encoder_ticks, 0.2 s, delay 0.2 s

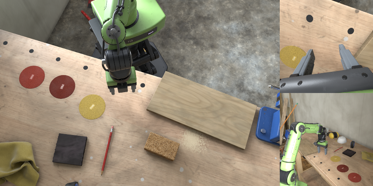R joints 12 28 -22 93 -20 60 4, 399 -168 58, 0 0 -100, 32 95 0, 63. Torso joints 108. Camera 746 -273 923, -33 17 -93, 45 90 0
2185,2361,1798,3100,1819,2732,2097,63,108

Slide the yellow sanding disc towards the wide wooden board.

2330,2433,1841,2995,1799,2757,2209,44,108
